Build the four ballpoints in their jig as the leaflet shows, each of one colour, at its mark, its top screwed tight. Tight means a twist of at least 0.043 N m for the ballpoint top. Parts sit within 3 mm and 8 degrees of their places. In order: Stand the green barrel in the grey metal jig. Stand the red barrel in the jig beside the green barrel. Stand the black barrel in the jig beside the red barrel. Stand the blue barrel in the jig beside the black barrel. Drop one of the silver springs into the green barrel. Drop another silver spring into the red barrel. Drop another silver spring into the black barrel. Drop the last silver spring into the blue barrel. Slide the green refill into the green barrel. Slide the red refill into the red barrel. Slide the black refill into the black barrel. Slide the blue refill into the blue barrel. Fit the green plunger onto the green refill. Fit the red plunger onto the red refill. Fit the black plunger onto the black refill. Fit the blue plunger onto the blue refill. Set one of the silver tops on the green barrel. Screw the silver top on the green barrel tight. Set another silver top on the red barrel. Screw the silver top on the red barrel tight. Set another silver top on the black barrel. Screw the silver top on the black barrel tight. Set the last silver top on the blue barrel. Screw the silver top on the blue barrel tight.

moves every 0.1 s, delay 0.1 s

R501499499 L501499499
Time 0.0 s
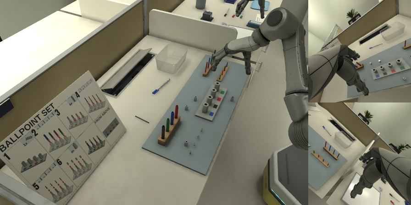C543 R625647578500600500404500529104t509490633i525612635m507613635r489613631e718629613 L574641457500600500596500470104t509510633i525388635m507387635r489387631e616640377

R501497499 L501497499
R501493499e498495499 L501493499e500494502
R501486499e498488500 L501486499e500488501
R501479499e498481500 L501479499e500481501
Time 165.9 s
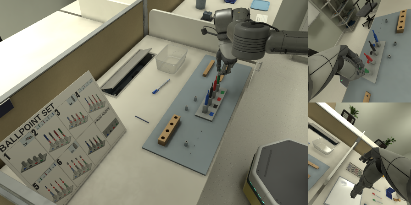C543 R620607600500600500411500546104t509490633i525612635m507613635r489613631e718589618 L577677500495599515466484593005t517461634i526438635m506442635r489453560e575600435

L501500499500443500500t500501500i500499500m500499500
L501499499500440500500t500502500i500498500m500497500
L501499499500439500500t499506500i500494500m500491500r500501502e497501475
Re498500500 L501499499501439499500i500495500m500489500r500502506
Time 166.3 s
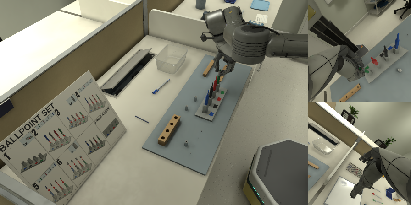C543 R620608600500600500411500546104t509490633i525612635m507613635r489613631e718590618 L577677500486599507415484550009t516463634i526436635m506440635r489453560e575601430

L500499499501439499500m500493500r500503507
L500498499501440500500t500501500r500502507
L501500499501440500500r500501505
L500499500502440500500e502491464
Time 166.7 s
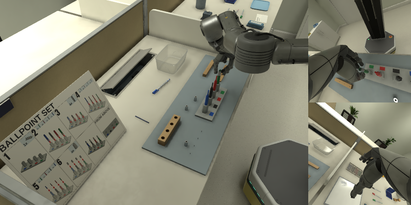C543 R620607600500600500411500546104t509490633i525612635m507613635r489613631e718589618 L577677500485599493406483469021t516468634i526431635m506430635r489456568e574600417

L500499499502441500500
L501499499502443500500r500500501
Re497502500 L501499499502445500500e505510474
L501499500502446500500
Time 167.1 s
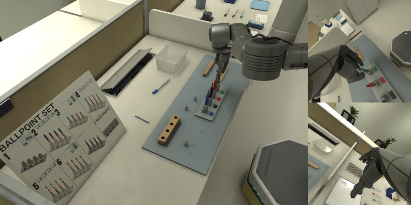C543 R620607600500600500411500546104t509490633i525612635m507613635r489613631e718590618 L577677500494598484460483410021t516468634i526431635m506430635r489457571e575595403

L501500499502445501500
L501500499501442501500
L501500499501440501500
L500499500501440501500
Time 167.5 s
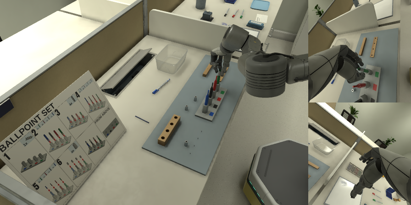C543 R620607600500600500411500546104t509490633i525612635m507613635r489613631e718590618 L578677500507599484536483408021t516468634i526431635m506430635r489457571e577605397

L500499500500440501500
L500499500500440501500e499522536
L500499499499450502500t500498500i500503500m500502500
L500499499499472502500t501496500i500505500m500504500
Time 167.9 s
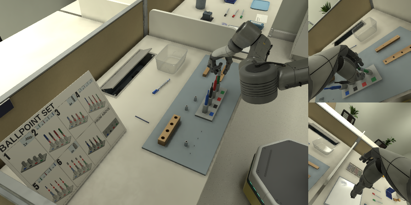C543 R620607600500600500411500546104t509490633i525612635m507613635r489613631e718590618 L578677500516599496593483466021t516468634i526431635m506430635r489457571e577616405

Li500505500
Lt501497501i500505500m500504501
L501499498500499500500t500497501i500505500m500504501
L501499499t501496500i500505500m500505500
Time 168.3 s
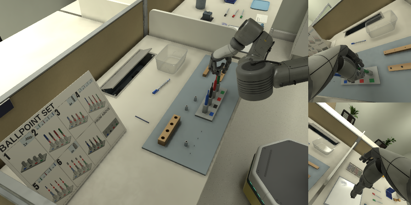C543 R620607600500600500411500546104t509490633i525612635m507613635r489613631e718590618 L577677500515599499598484490012t516464634i526437636m506435635r489457571e577619410

L501499499500500500500t501494500i500506500m500506500
Lt500498500i500506500m500503500
Lt500495498i499502498m500502498r500500499
L501500499500511500500t501490496i498502498m500503497r500500497
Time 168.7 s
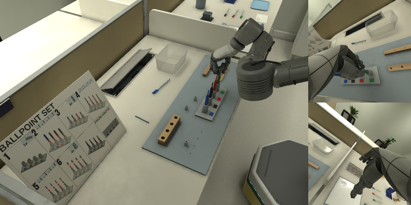C543 R620607600500600500411500546104t509490633i525612635m507613635r489613631e718590618 L578677500516599499598484491005t516462635i526442636m506439636r489457571e577619410

L501500500500533500500t501488496i499502498m500504497
L501499500500551500500t501490497m500506498r500500497e499480471
Re500498500 L502499499500559500500t501491497i499505498r500500497
L503499499501561499500t500491497r500500497
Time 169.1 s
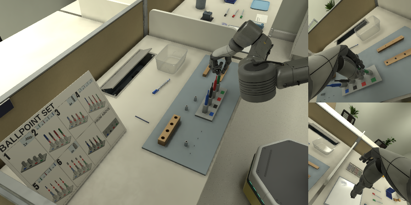C543 R620607600500600500411500546104t509490633i525612635m507613635r489613631e718590618 L578677501514599492587484454004t517460634i526442635m506438635r489457568e577615404

L503499499501561499500t500491497r500500497
L502500499501559499500t500491497r500499497
L502500499501557499500t500490497r500499497
R501499499 L501499498501555499500t500490497i499503499r500499497
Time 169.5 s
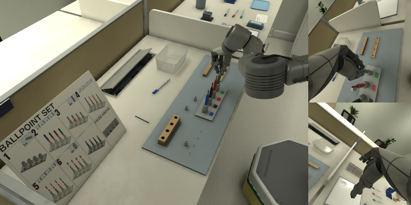C543 R620607600500600500411500546104t509490633i525612635m507613635r489613631e718589618 L578678500503599483522483404004t517460634i526442635m506438636r489456564e576604398

L501499498501554499500t500490497m500505498r500499498
L501499498500555499500t500490497m500506497
L502500498500557499500t500491497r500498499
L502499498499559499500t500491497
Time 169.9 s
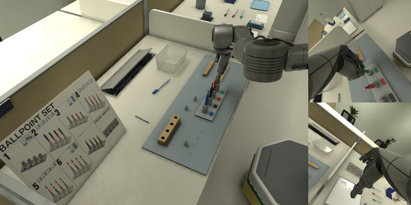C543 R620607600500600500411500546104t509490633i525612635m507613635r489613631e718589618 L578678500490599487448484416004t517460634i526442635m507438636r489455561e575596404

L502499497499561499500t500491497
L501499497499561499500t500491497e499509543
L501499497499561499500t500491497
L500499497499560500500t500491497e502503541
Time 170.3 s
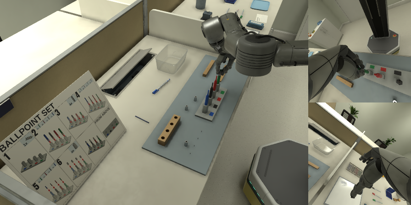C543 R620608600500600500411500546104t509490633i525612635m507613635r489613631e718589618 L578678500484599499403484483004t517460634i526442635m507438635r489453560e574600417

L499499498499560500500t500491497
L499499498498561501500t500491497e504498535
L499500498498561501500t500491497
L499499498499557501500t500493498i499503499m500505498
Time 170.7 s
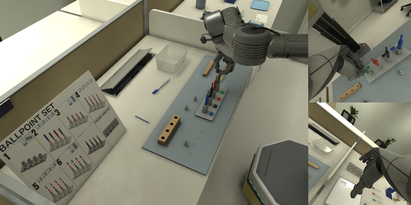C543 R620607600500600500411500546104t509490633i525612635m507613635r489613631e718589618 L577678500488599510417484553004t517460634i526442635m507438635r489453560e575600431

L500499498499537501500t500498500i500501500m500502500
L500499499499512501500t500501500i500499500m500499500
L501500499500479501500e500501502
L501500499500455500500i500499500m500498500
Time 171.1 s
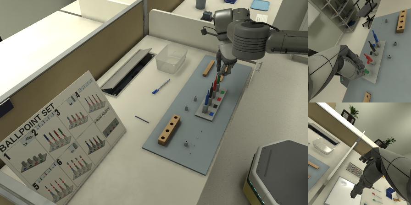C543 R620607600500600500411500546104t509490633i525612635m507613635r489613631e718588618 L577677500495599515465484593005t517461634i526442635m507438636r489453560e575600435

L501499499500443500500t500501500i500498500e498504484
L501499499500440500500t500503500i500496500m500497500
L501499499500439500500t499506500i500490500m500493500r500501503e497500474
L501499499501439499500i500492500m500495499r500503506
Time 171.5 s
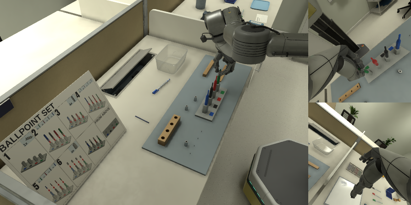C543 R620607600500600500411500546104t509490633i525612635m507613635r489613631e718589618 L577678500486599507413484547010t516463634i526439635m507436636r489453560e575601429

L501498500501439500500r500503507
L500498499501440500500r500502506e500497461
L500499499502440500500r500500505
L500499499502440500500r500500503e502488463
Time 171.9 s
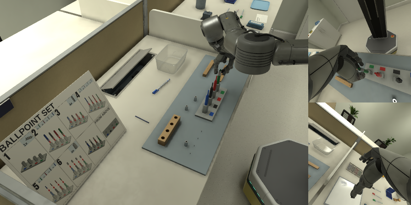C543 R620607600500600500411500546104t509490633i525612635m507613635r489613631e718589618 L577678500484599493408483465021t516468634i526431635m507431635r489457568e574599415

L501499500502443500500
L501499500502446500500
Re496501500 L501499500502446500500e504512475
L501500499502446500500
